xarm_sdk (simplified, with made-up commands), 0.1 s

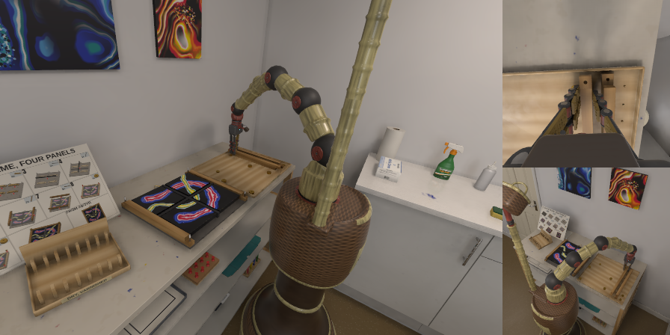R 682 -355 900, 1 0 -100, -2 -100 0, 24. Base. Camera -106 883 1515, 41 -79 -45, -86 -51 10
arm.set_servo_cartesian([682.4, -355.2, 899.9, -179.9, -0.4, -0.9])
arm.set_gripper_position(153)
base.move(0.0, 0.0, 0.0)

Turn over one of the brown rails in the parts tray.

arm.set_servo_cartesian([681.8, -355.3, 897.6, -179.9, -0.2, -0.9])
arm.set_gripper_position(250)
base.move(0.0, -0.1, 0.0)
